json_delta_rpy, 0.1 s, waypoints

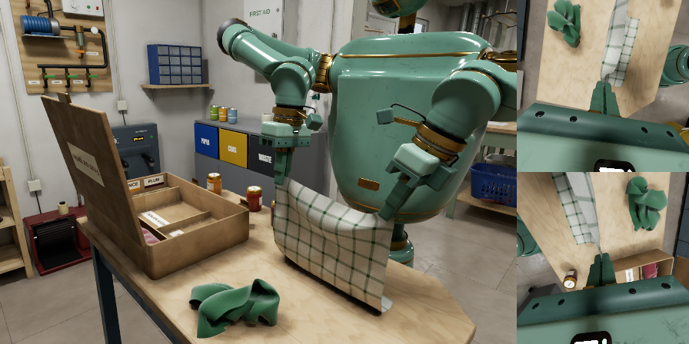R 428 -57 212, 12 0 -99, 99 0 12, 2. L 428 186 217, 10 -38 -92, -99 1 -11, 2. Base. Camera 928 405 438, -65 -70 -30, -73 68 1

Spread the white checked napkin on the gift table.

{"right": {"position": {"x": 22.7, "y": -0.4, "z": -19.0}, "rotation": {"roll": -0.3, "pitch": 0.3, "yaw": 0.0}, "grip": 0.01}, "left": {"position": {"x": 22.3, "y": -1.0, "z": -18.6}, "rotation": {"roll": 0.0, "pitch": -0.9, "yaw": 0.1}, "grip": 0.00}, "base": {"forward": -0.1, "left": 0.0, "turn_left": 0.0}}
